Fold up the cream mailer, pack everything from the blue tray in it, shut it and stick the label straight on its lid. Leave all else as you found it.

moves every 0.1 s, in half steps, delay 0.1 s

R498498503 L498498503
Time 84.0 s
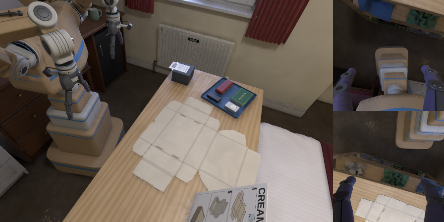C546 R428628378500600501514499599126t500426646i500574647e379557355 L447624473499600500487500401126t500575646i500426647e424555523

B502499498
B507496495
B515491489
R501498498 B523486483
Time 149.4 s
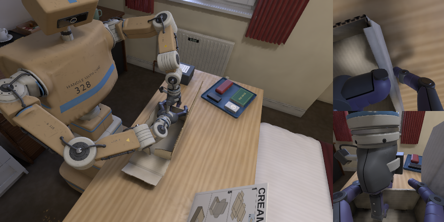C546 R524656409537522590592501461079t500452646i500547647e444632325 L523675409510599496559497581003t500515643i500495643e505584461

R490514503498500499500
R493516503
R494514501
R496510502 L496504502
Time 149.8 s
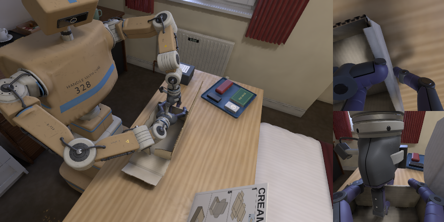C546 R523659409538522590592500461079t500452646i500547647e443633325 L523675409510599496559497581003t500515643i500495643e505584461

R496510502 L496506502503502500500
R497512500 L497508500505502496500
R497512500t500499500 L496508499505502496500
R499514502 L496508499504502498500
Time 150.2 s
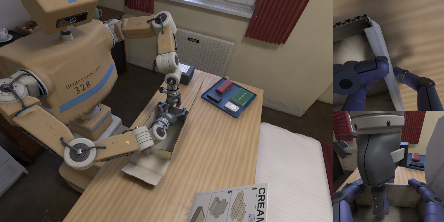C546 R523660409538521590592500462079t500453646i500548647e443634326 L523675409513599499559493581003t500515644i500495643e504584459

Ri500499500 L497510500503502500500
R497514500
Rt500499500 L497508500
hold
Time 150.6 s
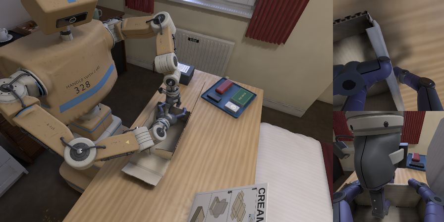C546 R523660409537521590592500462079t500452646i500548647e443634326 L523675409513599500559492581003t500515643i500496643e504585458

hold
R496508502 L496506502t500487495i500517492
R496504502 L496502502t500490497i500512495
R495502504 L496500502t500493498i500508497
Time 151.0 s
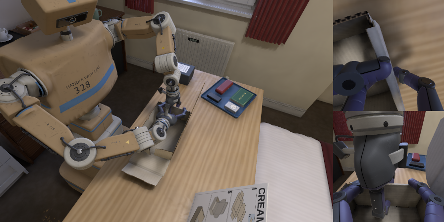C546 R523660409538521590592501461079t500452646i500547647e443634326 L523675409513599500559492581004t500516644i500495644e504584458

Lt500494498i500506498
L498500503t500495499i500504499
Lt500496499i500503500
Lt500497499i500502500
hold
Rt500498500 Lt500496499i500504499
hold
R496506502
R496510502
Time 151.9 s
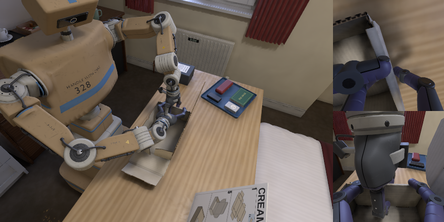C546 R523659409538522590592500461079t500452646i500548647e443634326 L523675409513599500559492580006t500516645i500494645e504584458

R496512502 Lt500497499
R497514500i500499499
hold
R496514502
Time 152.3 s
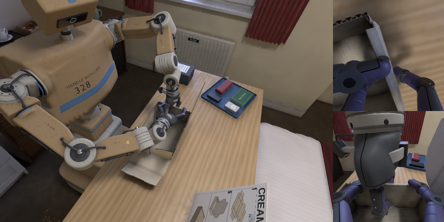C546 R523660409538521590592500462079t500452646i500547646e443634326 L523675409513599500559492580006t500517645i500494645e504584458

hold
Rt500498501i500499501
hold
hold
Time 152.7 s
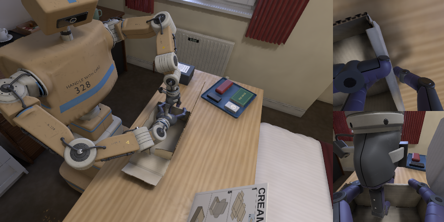C546 R523660409537521590592501462079t500452646i500547646e443634326 L523675409513599500559492580006t500517645i500494645e504584458

R494516501
hold
R494518501
Rt500498499
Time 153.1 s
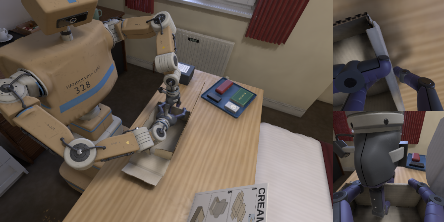C546 R523660409537521590592500462079t500452647i500547647e443634326 L523675409513599500559492580006t500517645i500494645e504584458

R496520502
hold
R495520504
R495520504
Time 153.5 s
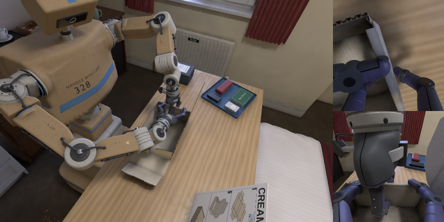C546 R523660409538521590592500462079t500452646i500547647e443634326 L523675409513599500559492580006t500517645i500494645e504584458

hold
R496520502
Ri500500501 L499500502500500500500
Rt500499501i500500501
Ri500500501
Ri500500499
L498500503t500498500i500503499
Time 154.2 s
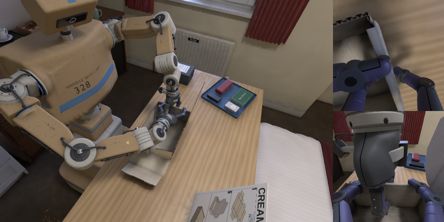C546 R524660409538521590592500461079t500452646i500547647e443634326 L523675409513599500558492581006t500517645i500494645e504584458

L501496508t500499500i500501500
L504492512t500501500i500499500
L505492511t500504500i500497500
Rt500499500i500500501 Lt500506500i500497499
